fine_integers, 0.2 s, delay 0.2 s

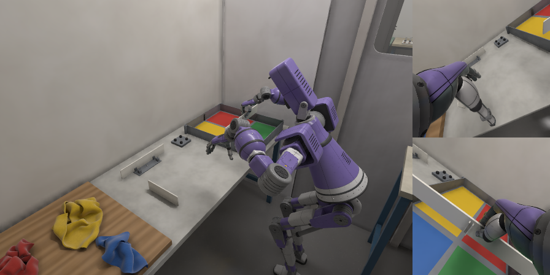R 570 -273 934, 10 9 -99, 99 11 11, 0, tips 15 40 124, 20 54 125, 4 52 125, -12 50 122. L 399 329 1022, 0 0 -100, -100 0 0, 96, tips 15 12 123, 21 -106 124, 4 -106 125, -13 -107 122. Base. Camera -144 1218 1760, 49 -70 -52, -82 -57 -2
56985,-27289,93381,20760,23304,2149,0,1545,3974,12361,2039,5396,12524,429,5207,12485,-1224,5044,12180,39855,32863,102241,-22218,22208,-1,9600,1504,1201,12308,2108,-10568,12423,399,-10621,12529,-1253,-10689,12155,0,0,0

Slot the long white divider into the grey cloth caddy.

57225,-27182,92777,20767,23305,2158,13,1399,7206,10651,1926,3041,11316,485,4205,11944,-1180,4785,12073,39861,32883,102223,-22217,22208,-3,9600,1500,1200,12308,2111,-10568,12423,399,-10621,12530,-1256,-10690,12154,4,20,0
